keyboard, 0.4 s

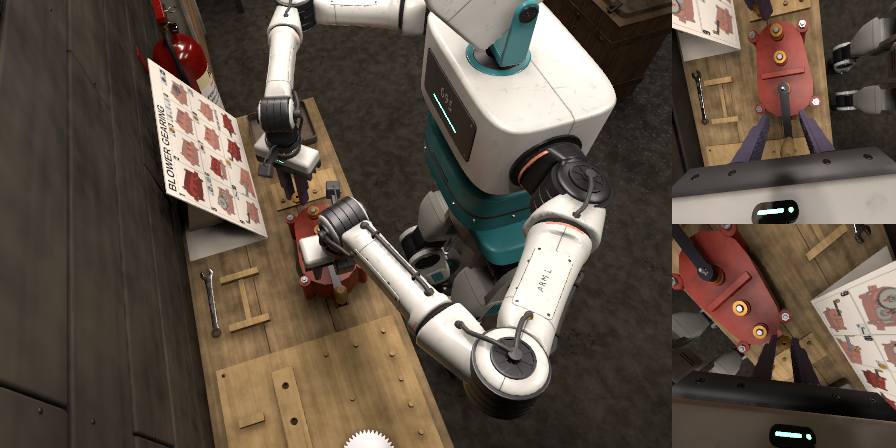R -153 893 635, 0 100 0, -88 0 47, 25. L -68 861 432, -14 97 19, 95 8 30, 55. Base. Camera 1824, -6 85 53, 100 7 0

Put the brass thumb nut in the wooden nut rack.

R> a38 f34 w78 e14 x25 L> a3 w13 k10 e1 l7
